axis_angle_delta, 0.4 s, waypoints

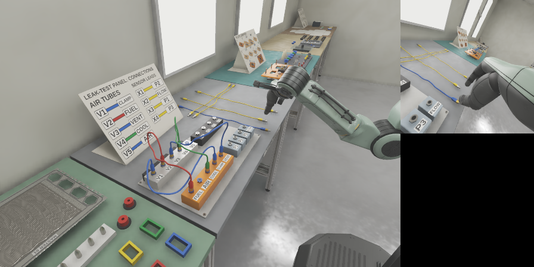R 580 -32 1002, 27 -22 -94, 16 -95 27, 17, tips 20 31 149, 20 81 150, 8 52 90, -13 49 79. Base. Camera 373 808 1410, 45 -70 -55, -85 -53 -2

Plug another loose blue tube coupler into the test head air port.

position: 0.0 -4.3 -7.5; rotation: 0.51 0.80 -0.33 14.4; thumb: 0.0 0.0 0.0; index: 0.0 0.0 0.0; middle: 0.0 0.0 -0.1; ring: 0.0 0.0 0.0
